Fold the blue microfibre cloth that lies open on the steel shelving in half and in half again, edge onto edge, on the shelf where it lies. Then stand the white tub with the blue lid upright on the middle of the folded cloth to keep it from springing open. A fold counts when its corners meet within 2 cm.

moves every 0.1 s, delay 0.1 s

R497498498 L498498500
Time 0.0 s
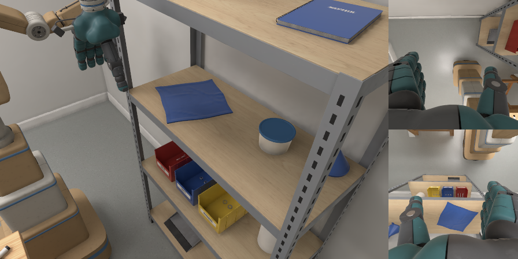C540 R432604438500600500438500578156t500404681i543593684m514593684r486593684l457593684e381509377 L383667611500600500562500422156t500597680i543407683m514407683r486407683l457407683e314620568

hold
R498498497
R500498496501501499500
R502498495501502498500
R504498494501502498500
R506497493502503498500
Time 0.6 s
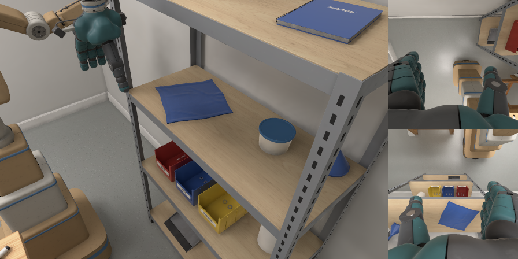C540 R433604437502600501439500579156t500404681i543593684m514593684r486593684l457593684e382512374 L383667611500600500562500422156t500597680i543407683m514407683r486407683l457407683e314620568

R508497492502504498500
R510499490502504497500
R512500489502505497500
R513501489503506497500
R515502489503507496500
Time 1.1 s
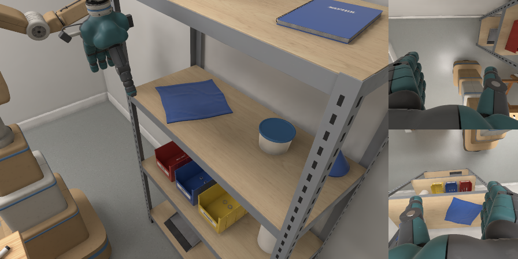C540 R441604433506600505446499584156t500404681i543593684m514593684r486593684l457593684e385522366 L383667611500600500562500422156t500597680i543407683m514407683r486407683l457407683e314620568

R515504489503507496500
R516506489503508496500
R517508489504509496500e511535489
R517510491504510496500e513545488 L497499500
R517512492504511497500
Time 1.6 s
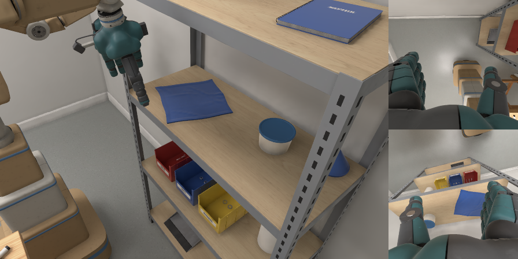C540 R453608431513598511459495591156t500404681i543593684m514593684r486593684l457593684e391540358 L383667611500600500562500422156t500597680i543407683m514407683r486407683l457407683e314620568

R516514495504512497500
R516517498505512497500
R515518502505512497500
R515519506505513498500
R514519511504513499500
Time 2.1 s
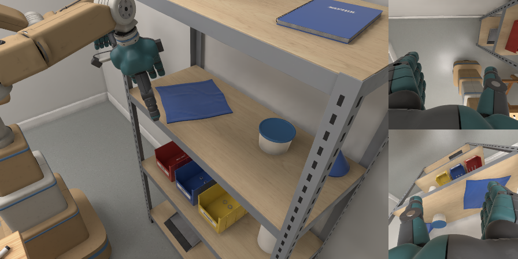C540 R464617430520597516479489597156t500404681i543593684m514593684r486593684l457593684e397562356 L383667611500600500562500422156t500597680i543407683m514407683r486407683l457407683e313620568

R513521515504513500500
R511520517504513500500
R508520520504512500500
R505519522504511500500
R504517524503511501500
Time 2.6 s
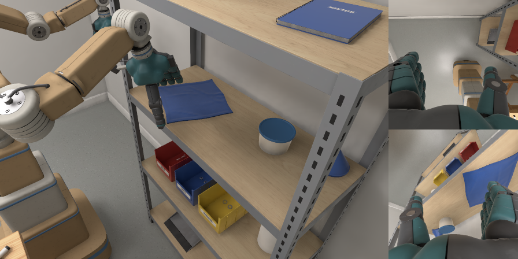C540 R473630440523596518506480598156t500404681i543593684m514593684r486593684l457593684e404590366 L383667611500600500562500422156t500597680i543407683m514407683r486407683l457407683e313620568

R502516525503511502500
R500515526502510502500
R499513524502509501500
R497511524502508501500
R496509522502507502500
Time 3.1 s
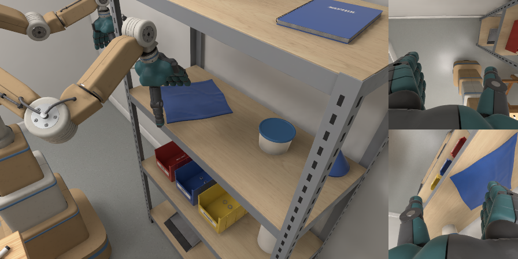C540 R474640453523596518526477594156t500404681i543593684m514593684r486593684l457593684e408608383 L383667611500600500562500422156t500597680i543407683m514407683r486407683l457407683e313620568

R495507520501506502500
R495506517501505501500
R495504515501504501500
R496502511501503501500
R497500508
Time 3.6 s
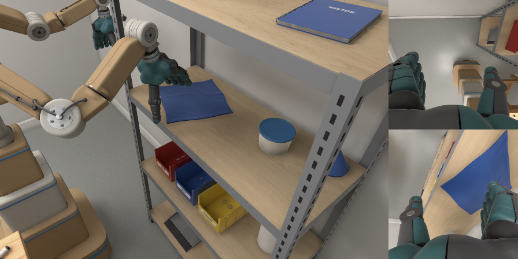C540 R472644463521596517536476590156t500404681i543593684m514593684r486593684l457593684e408617395 L383667611500600500562500422156t500597680i543407683m514407683r486407683l457407683e313620568

R497500504500501500500
hold
R498498500
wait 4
R497497499
R496496499
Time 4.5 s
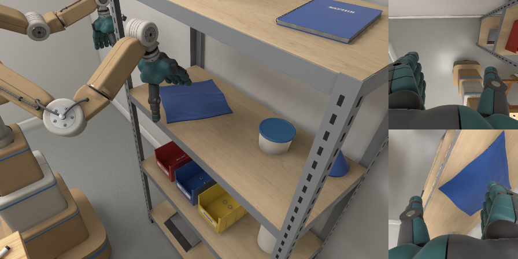C540 R472645465521596517537476590156t500404681i543593684m514593684r486593684l457593684e408619398 L383667611500600500562500422156t500597680i543407683m514407683r486407683l457407683e313620568

hold
hold
R499498500
R502501502499501502500t500506500i500494500m500494500r500494500l500494500
R504505504497503505500t500511500i500489500m500489500r500489500l500489500
R504507505497503506500t500511500i500489500m500489500r500489500l500489500
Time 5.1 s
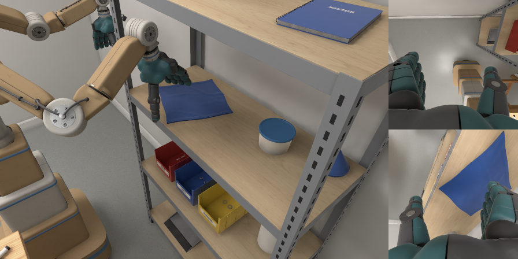C540 R472645465520597516538477590156t500405681i543592684m514592684r486592684l457592684e409618399 L383667611500600500562500422156t500597680i543407683m514407683r486407683l457407683e313620568

R502507505497503505500t500510499i500489500m500489500r500489500l500489500
R502506504497503505500t500509499i500489500m500489500r500489500l500489500
R502506503497502504500t500510499i500489499m500489499r500489499l500489499
R502507502497502504500t500510499i500490499m500490499r500490499l500490499
R501507502497502504500t500511500i500489500m500489500r500489500l500489500
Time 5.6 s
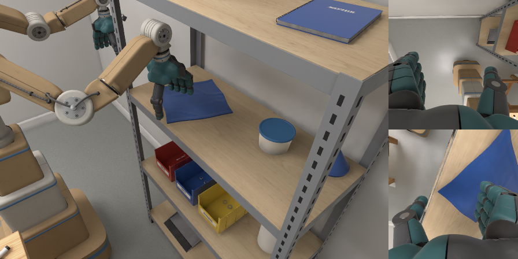C540 R475650467510599510545487588126t500421681i543573684m514573684r486573684l457573684e411619410 L383667611500600500562500422156t500597680i543407683m514407683r486407683l457407683e313620568

R502507502498502503500t500511500i500488500m500488500r500488500l500488500
R502507503498502502500t500511500i500488500m500488500r500488500l500488500
R501508502498501502500t500511500i500488500m500488500r500488500l500488500
R500508501499501502500t500511500i500488500m500488500r500488500l500488500
R500508500t500511500i500488500m500488500r500488500l500488500
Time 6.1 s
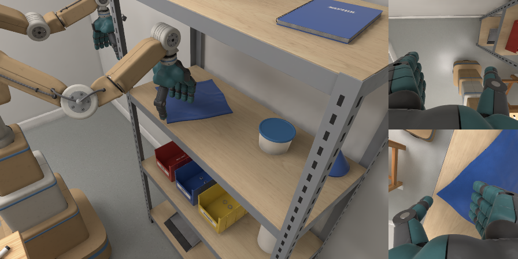C540 R477655468503600505548494587095t500435681i543556683m514556683r486556683l457556683e412618418 L383667611500600500562500422156t500597680i543407683m514407683r486407683l457407683e313620568

R499508500t500511500i500488500m500488500r500488500l500488500 L498498499
R498508500t500511500i500488500m500488500r500488500l500488500
R498508500t500512500i500489500m500489500r500489500l500489500
R498509500t500512500i500495500m500495500r500495500l500495500
R498508501t500512500i500495500m500495500r500495500l500495500
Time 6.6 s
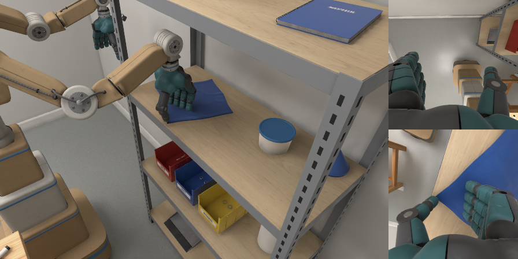C540 R477661468502600505549495587063t500449681i543538684m514538684r486538684l457538684e411620418 L383667611500600500562500422156t500597680i543407683m514407683r486407683l457407683e313620568

R498504501t500512500i500495500m500495500r500495500l500495500
R498501502t500512500i500492500m500492500r500492500l500492500
R499500503501500499500t500513500i500495500m500495500r500495500l500495500
R500500503502500499500t500513500i500493500m500493500r500493500l500493500
R500500502t500513500
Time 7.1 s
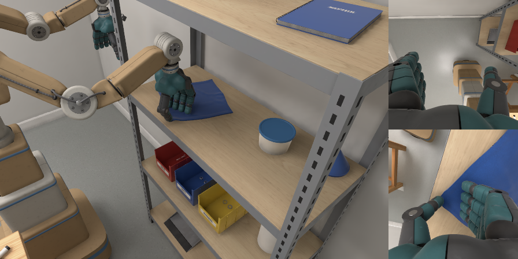C540 R477663469502600504549495587043t500462681i543531684m514531684r486531684l457531684e410621420 L383667611500600500562500422156t500597680i543407683m514407683r486407683l457407683e313620568

R499500501503500499500t500512500i500493500m500493500r500493500l500493500
R499500502503500498500t500511500i500489500m500489500r500489500l500489500
R499500501503500498500t500508497i500496499m500496499r500496499l500496499
R499501502503500498500t500516493i500492497m500492497r500492497l500492497
R499500501503500498500t500523489i500490496m500490496r500490496l500490496
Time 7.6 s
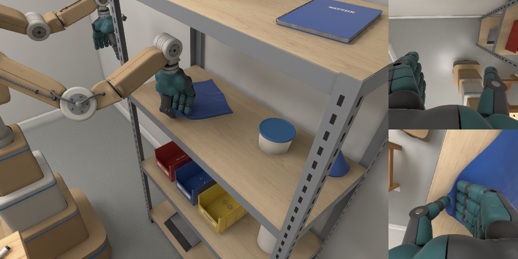C540 R478663470504600507549492587016t500478680i543520684m514520684r486520684l457520684e410621418 L383667611500600500562500422156t500597680i543407683m514407683r486407683l457407683e313620568

R498499501t500519491
Rt500513495
hold
hold
Ri500494499m500494499r500494499l500494499
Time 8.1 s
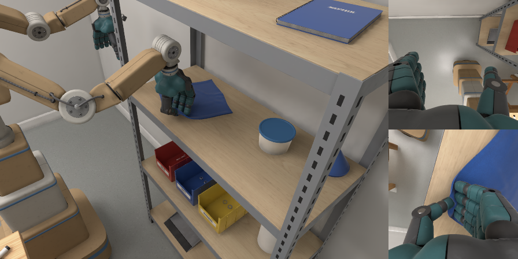C540 R478664471506599510548488587000t500489676i543514681m514514681r486514681l457514681e409622416 L383667611500600500562500422156t500597680i543407683m514407683r486407683l457407683e313620568

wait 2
Rt500513494i500493498m500493498r500493498l500493498
R499496501t500514494
R503489507498500501500
R507481515497500502500
R512475525496500502500i500493497m500493497r500493497l500493497
R517473529496500501500
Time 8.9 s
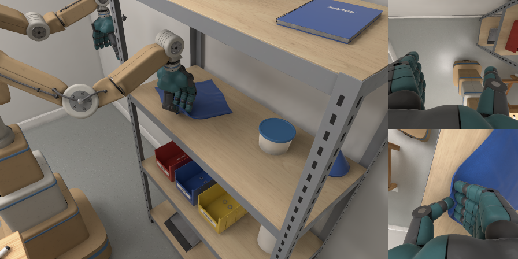C540 R480660474504600508549491587000t500489677i543513682m514514682r486513682l457513682e412618422 L383667611500600500562500422156t500597680i543407683m514407683r486407683l457407683e313620568

R518473533499499498500
R517476535503498495500
R513480537506496493500
R509483538507493492500
R501489536507489492500
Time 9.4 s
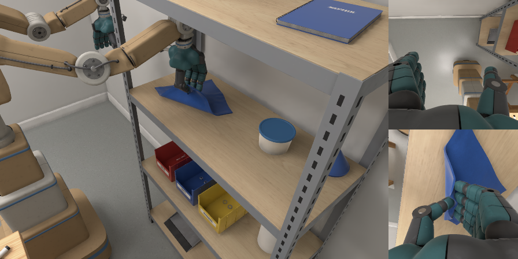C540 R491648492507599509546488588000t500489677i543513682m514513682r486513682l457513682e417603442 L383667611500600500562500422156t500597680i543407683m514407683r486407683l457407683e313621568

R493493532506485492500
R489496525506484497500
R490497519506484502500
R490497516505483503500
R489497514503482502500
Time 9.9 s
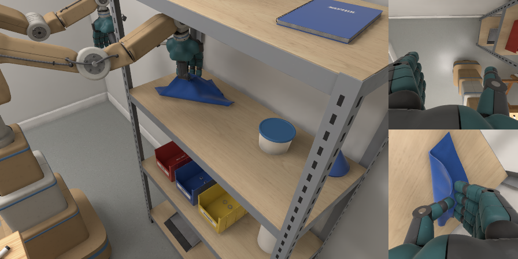C540 R489646508509597523520476595000t500489676i543513682m514513682r486513682l457513682e416602447 L383667611500600500562500422156t500597680i543407683m514407683r486407683l457407683e313621568

R488497514502483499500
R487498513501483497500
R486499510498483497500
R486499507495483497500
R484501505493484497500
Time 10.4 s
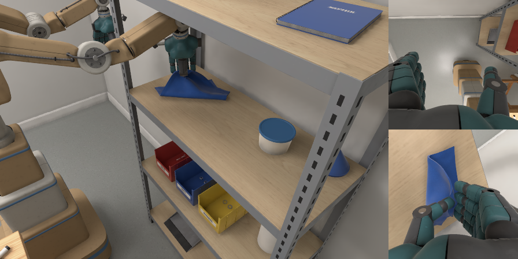C540 R484646516502597526487475596000t500490676i543513682m514513682r486513682l457513682e415599452 L383667611500600500562500422156t500597680i543407683m514407683r486407683l457407683e313621568

R482502502492485497500
R481503500492484497500
R480504497492484498500
R480505496493484499500
R481504495493484500500
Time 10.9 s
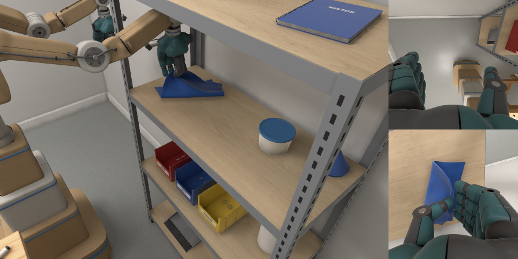C540 R477648517501599514460488591000t500489676i543513682m514513682r486513682l457513682e411602457 L383667611500600500562500422156t500597680i543407683m514407683r486407683l457407683e313621568

R482504494492484500500
R485503494492485500500
R490501496495491501500
R495498498
hold
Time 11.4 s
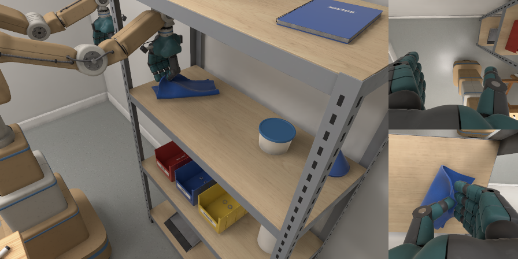C540 R468651515500600500435500576000t500489676i543513682m514513682r486513682l457513682e408606460 L383667611500600500562500422156t500597680i543407683m514407683r486407683l457407683e313621568

hold
R492495495506499499500
R485493491511498499500
R483493488512498499500
R485492491511498499500t500514494
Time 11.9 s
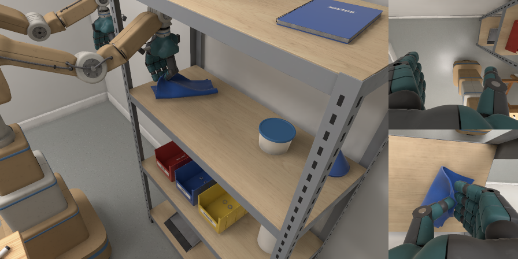C540 R465650513500600508434495575000t500490676i543513682m514513682r486513682l457513682e408613454 L383667611500600500562500422156t500597680i543407683m514407683r486407683l457407683e313621568

R490495495507499500500
R496498499
hold
hold
hold
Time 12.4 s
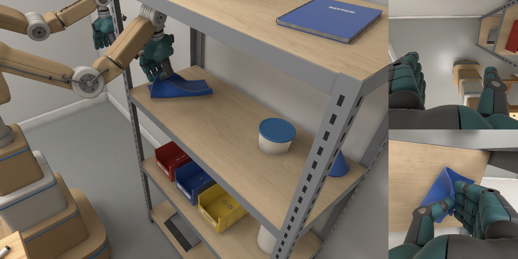C540 R462648511501598518432487573000t500490676i543513682m514513682r486513682l457513682e407619446 L383667611500600500562500422156t500597680i543407683m514407683r486407683l457407683e313620568

hold
R495505501497497500500
R494513504494494499500
R493517506492493499500
R493516505492493500500
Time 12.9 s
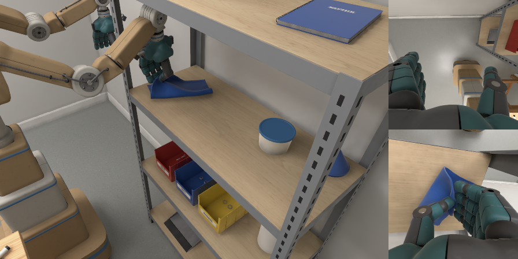C540 R461651512501599514429491570000t500490676i543513682m514513682r486513682l457513682e406619449 L383667611500600500562500422156t500597680i543407683m514407683r486407683l457407683e313621568

R493513504492494501500
R494510503494495501500
R492505503498497500500t500507497i500496499m500496499r500496499l500496499
R491499503503499499500t500497501i500501500m500501500r500501500l500501500
R489493504507499498500t500484503i500510501m500510501r500510501l500510501
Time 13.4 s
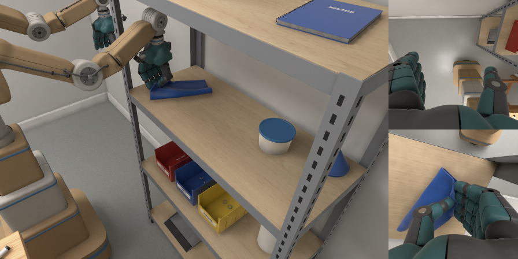C540 R458659514498600502423498563000t500490677i543513682m514513682r486513682l457513682e403619456 L383667611500600500562500422156t500597680i543407683m514407683r486407683l457407683e313621568

R488490503509499498500t500488504i500505501m500505501r500505501l500505501
R491486502509499499500t500483504i500508501m500509501r500509501l500508501
R494483501508498499500t500492502i500503500m500503500r500503500l500503500
R498481500507497500500t500491501i500507500m500508500r500508500l500507500
R500482499506497500500t500488500i500511500m500511500r500511500l500511500
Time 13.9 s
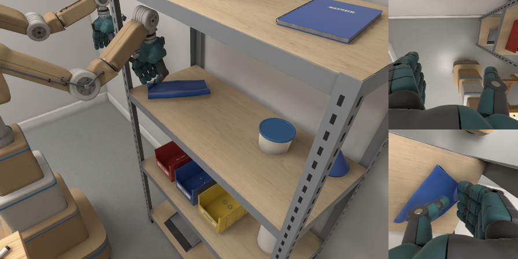C540 R453653517502599517421491561022t500475680i543522684m514522684r486522684l457522684e401624450 L382667611500600500562500422156t500597680i543407683m514407683r486407683l457407683e313620568

R500488499504498500500t500484500i500515500m500515500r500515500l500515500
Rt500482500i500517500m500517500r500517500l500517500
Rt500485500i500513500m500513500r500513500l500513500
hold
hold
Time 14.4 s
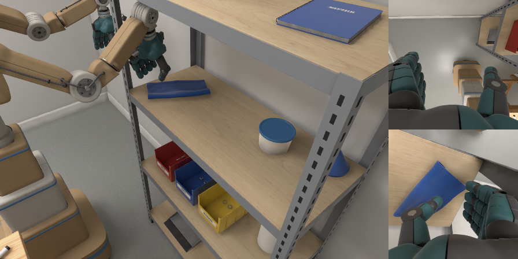C540 R454649517501597522419488558058t500457681i543542684m514542684r486542684l457542684e403624447 L383667611500600500562500422156t500597680i543407683m514407683r486407683l457407683e313620568

hold
R500498500499493498500
R502498500498486496500
R503498501498484495500
R503498501499484495500
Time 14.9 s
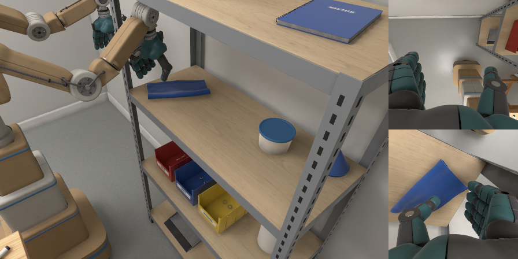C540 R454649517501598521413491549066t500452681i543545684m514545684r486545684l457545684e403623448 L383667611500600500562500422156t500597680i543407683m514407683r486407683l457407683e313620568

R503499501498484495500
R504499500498484495500
R504498501498484496500
R504498500498484495500
R503498500498484495500
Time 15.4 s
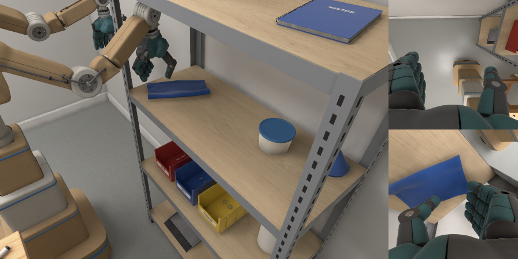C540 R457649518503598518402500520067t500452681i543545684m514545684r486545684l457545684e404621451 L383667611500600500562500422156t500597680i543407683m514407683r486407683l457407683e313620568

R503499500499484495500t500500499
R503498501499484495500
R503499500498484495500
R503499501498485495500
R503499501498485495500
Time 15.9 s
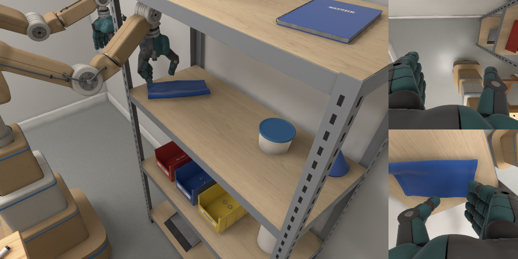C540 R460649518507598517401509488066t500452680i543545684m514545684r486545684l457545684e404620452 L383667611500600500562500422156t500597680i543407683m514407683r486407683l457407683e313620568

R504499501498484495500
R504499501498484496500
R503499501499484496500
R503499500499484495500
R503500499498484495500
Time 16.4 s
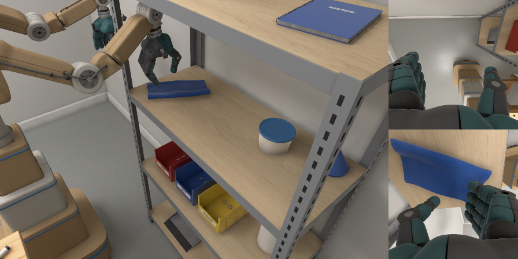C540 R463650519510598516409515461066t500452680i543545684m514545684r486545684l457545684e404619453 L383667611500600500562500422156t500597680i543407683m514407683r486407683l457407683e313620568

R503501500498484495500
R503502501499484495500t500501501i500499500m500499500r500499500l500499500
R503504500499485495500
R502511499499489496500
R501517498499493498500
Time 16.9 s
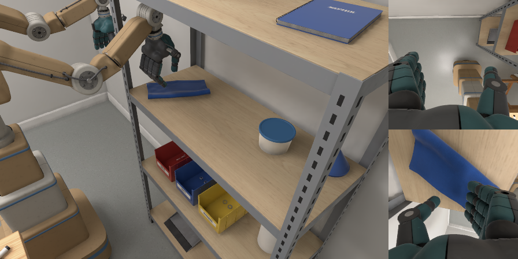C540 R465652520514598517429522433066t500452680i543544684m514544684r486544684l457544684e403620453 L383667611500600500562500422156t500597680i543407683m514407683r486407683l457407683e313620568

R499519498499496499500
R499515498
R496507493501497499500
R493500487501494499500
R491499482500491500500
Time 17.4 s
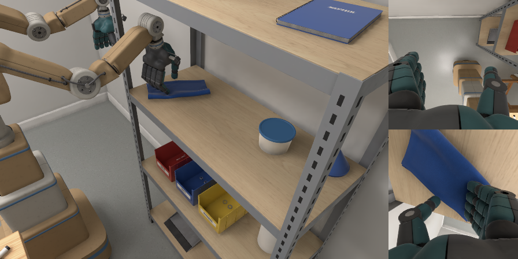C540 R466660519515598516436522427065t500453681i543544684m514544684r486544684l457544684e401624451 L383667611500600500562500422156t500597680i543407683m514407683r486407683l457407683e313620568

R491499481500490501500i500501500m500501500r500501500l500501500
R492499481500490500500
R491499481500490500500
R491499481500490501500
R491499481500490501500
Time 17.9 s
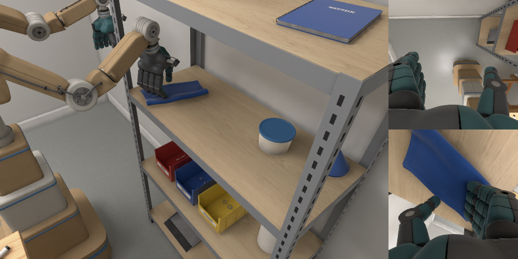C540 R461660509512597520451523416065t500453681i543544683m514544683r486544683l457544683e400629442 L383667611500600500562500422156t500597680i543407683m514407683r486407683l457407683e313620568

R492499481500490500500
R492499482500490500500i500501500m500501500r500501500l500501500
R492499482500490501500
R492499482500490501500
R492499482500491500500
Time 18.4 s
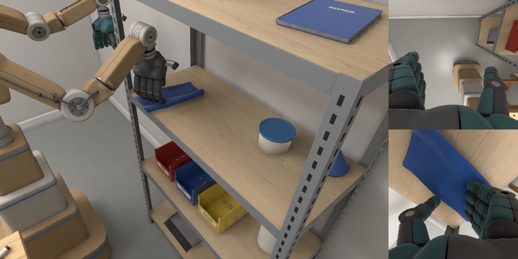C540 R458660500508597522468523408065t500453681i543544683m514544683r486544683l457544683e400632431 L383667611500600500562500422156t500597680i543407683m514407683r486407683l457407683e313620568

R493498484500493500500
R496496489500503500500
R500494494500513500500
R501493495500517500500
R501492495501518500500
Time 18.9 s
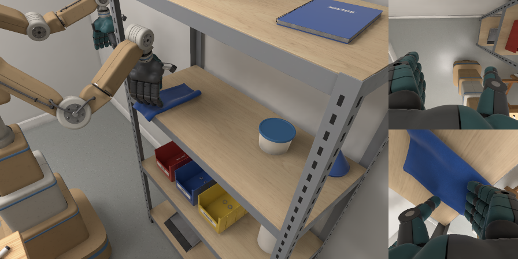C540 R456659493507597522472523407065t500453681i543544683m514544683r486544683l457544683e400633424 L383667611500600500562500422156t500597680i543407683m514407683r486407683l457407683e313620568

R500492495501518499500
R500493495501517499500
R500492495501517499500
R500492495502517499500
R498492494503517497500
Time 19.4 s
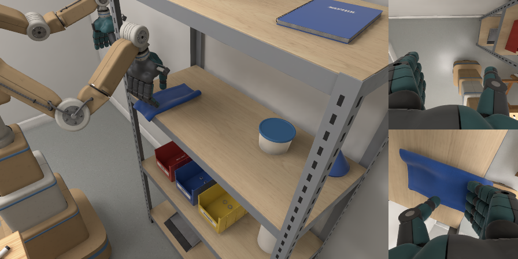C540 R457656490516597520440525424065t500453681i543544683m514544683r486544683l457544683e400634422 L383667611500600500562500422156t500597680i543407683m514407683r486407683l457407683e313620568

R496493492504516496500
R486495486506510493500
R476497480508504490500
R468499476509501489500
R468499477508500490500
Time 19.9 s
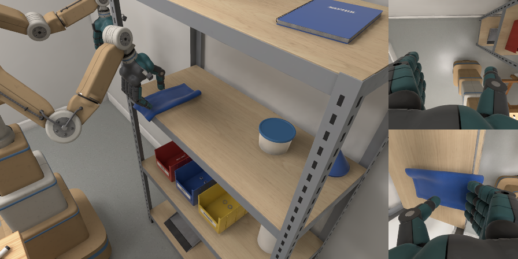C540 R454654485529593523427537442065t500453681i543544683m514544683r486544683l457544683e393639411 L383667611500600500562500422156t500597680i543407683m514407683r486407683l457407683e313620568

R479499486
R493499496501499499500
R500500502
hold
R498500500500500500500t500497500i500502500m500502500r500502500l500502500
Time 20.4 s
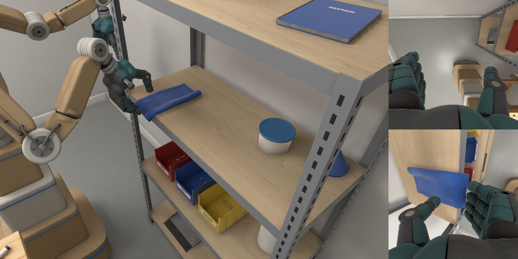C540 R444654478539587531432550446065t500453681i543544683m514544683r486544683l457544683e384643398 L383667611500600500562500422156t500597680i543407683m514407683r486407683l457407683e314620568

R494507499503500497500t500496500i500503500m500503500r500503500l500503500
R492517500505500493500t500497500i500502500m500502500r500502500l500502500
R493522500506500492500t500495500i500504500m500504500r500504500l500504500
R495522500506500492500t500497500i500502500m500502500r500502500l500502500
R499522501507500491500t500495500i500505500m500505500r500505500l500505500
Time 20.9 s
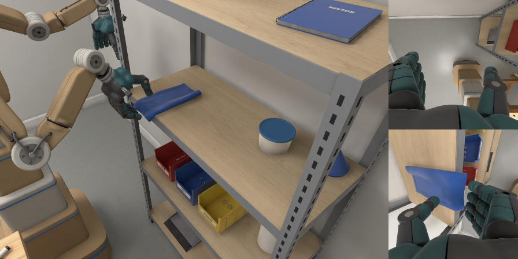C540 R442661478545582536436558449071t500450681i543547683m514547683r486547683l457547683e373649395 L383667611500600500562500422156t500597680i543407683m514407683r486407683l457407683e313620568

R503521502506500492500
R508513506504500494500
R513505511t500500499i500499500m500499500r500499500l500499500
R513496512499500501500t500504499i500498500m500498500r500498500l500498500
R510488509496500506500t500502500
